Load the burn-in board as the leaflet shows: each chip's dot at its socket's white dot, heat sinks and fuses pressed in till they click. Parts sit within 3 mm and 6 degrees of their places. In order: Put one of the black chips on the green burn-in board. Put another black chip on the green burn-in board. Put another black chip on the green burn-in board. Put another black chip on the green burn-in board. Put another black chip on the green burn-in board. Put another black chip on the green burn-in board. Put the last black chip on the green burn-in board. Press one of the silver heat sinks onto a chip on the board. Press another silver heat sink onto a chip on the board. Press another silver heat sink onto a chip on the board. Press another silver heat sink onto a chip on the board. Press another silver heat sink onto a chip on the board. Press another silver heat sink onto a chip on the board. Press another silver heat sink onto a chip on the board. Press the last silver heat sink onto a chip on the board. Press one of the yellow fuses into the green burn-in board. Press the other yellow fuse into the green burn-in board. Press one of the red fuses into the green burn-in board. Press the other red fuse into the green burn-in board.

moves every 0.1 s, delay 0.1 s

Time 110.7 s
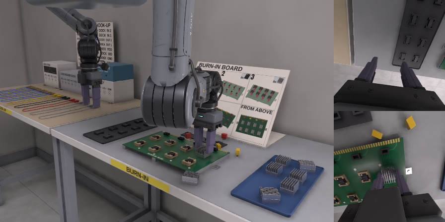C516 R532596472500600499574500432033e504536387 L426577541500600500574500433060e368461553

hold
hold
R500507501
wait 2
R500502501
R500505501
hold
R500504501
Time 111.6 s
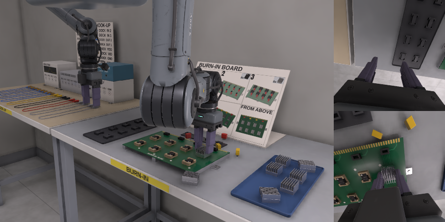C516 R532597472499600500574500432033e503536387 L426577541500600500574500433060e368461553

hold
hold
hold
R500503501
R500502501
R500501501
R500500501
hold
hold
hold
hold
hold
R500499501
hold
hold
hold
hold
hold
hold
R500499501500500500514
R500499501500500500513
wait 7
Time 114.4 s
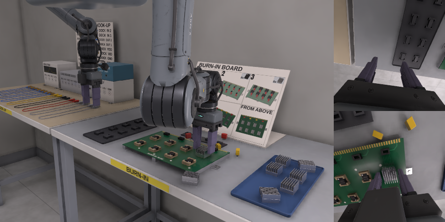C516 R532596473500600500574500432046e503536387 L426577541500600500574500433060e368461553

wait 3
R500498499
R500496499
R500492500
R500488499
R499485496500504500500
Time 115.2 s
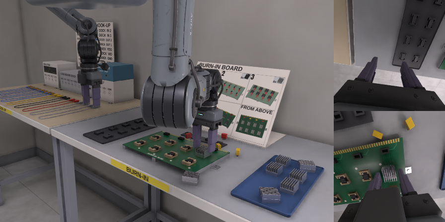C516 R532594472500600500574500432046e504536387 L426577541500600500574500433060e368461553

R497484491500508500500
R495488486500513500500
R494493482500516500500
R493497480500517500500
R493499480500518500500
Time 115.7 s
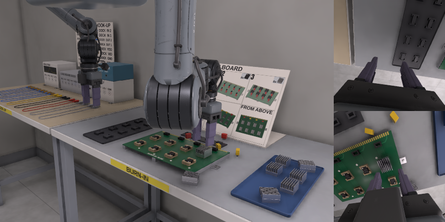C516 R530587466500600500560500420046e505534380 L426577541500600500574500433060e368461553

R494500480500518500500
R494500480500518500500
R493500480499518500500
R493500480499517500500
R493500480500517500500
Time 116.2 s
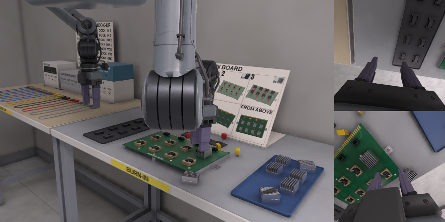C516 R526587455500600500529500404046e506531369 L426577541500600500574500433060e368461553

R493500479500518500500
R493500479500518500500
R493500479500518500500
R493502480500517500500
R493505481500517500500
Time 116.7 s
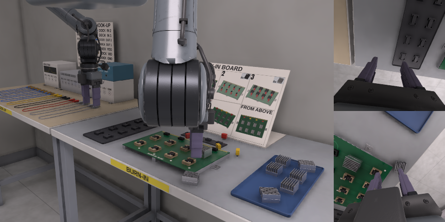C516 R522587444500600500496500400046e505526358 L426577541500600500574500433060e368461553

R495509484500517500500
R496513488500516500500
R497515493500510500500
R498514497
R500510499
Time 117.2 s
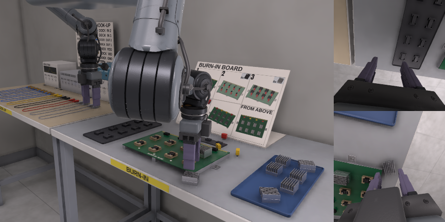C516 R519592436500600501468500405046e494522355 L426577541500600500574500433060e368461553

R501505500
R500502500
hold
hold
hold
R500503501
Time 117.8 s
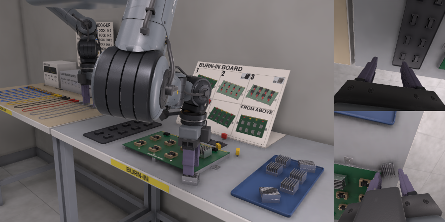C516 R519595436500600500468500405046e490522356 L426577541500600500574500433060e368461553

R500506501
R500507501499500500500
R501507501
R501507501
R499506500
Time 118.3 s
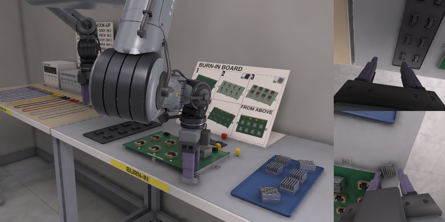C516 R519598437500600499468499405046e489523358 L426577541500600500574500433060e368461553

R499504499
R501503500
hold
hold
hold
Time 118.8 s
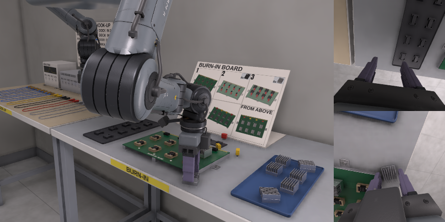C516 R519601437500600499468499405046e486523360 L426577541500600500574500433060e368461553

hold
R500500500500500500460
R500500500500500500460
R500500500500500500460
R500500500500500500460
hold
